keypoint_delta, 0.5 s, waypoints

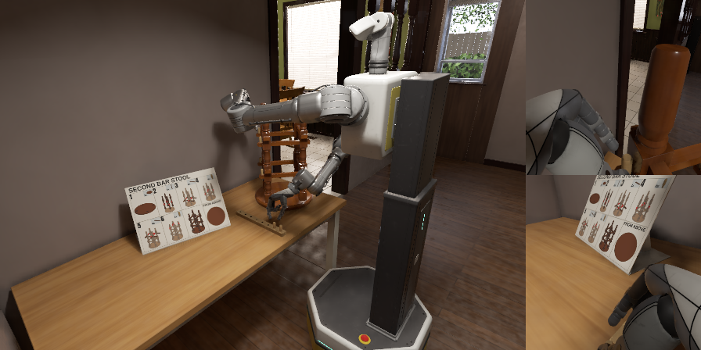R 24 735 1239, -21 82 -54, -94 -2 34, 13, tips 15 30 134, 16 72 136, 7 47 80, -11 44 72. L -56 409 1663, 57 82 6, 7 2 -100, 14, tips 15 -30 134, 16 -72 136, 7 -47 79, -11 -44 71. Base. Camera 1411, -2 39 92, 100 4 0

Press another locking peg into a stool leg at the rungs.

R500500500504500498496500501t500499500i500500499m500500500r500499500 L458485428500500509498501500t500500500i500500500m500500500r500500500 B500500500
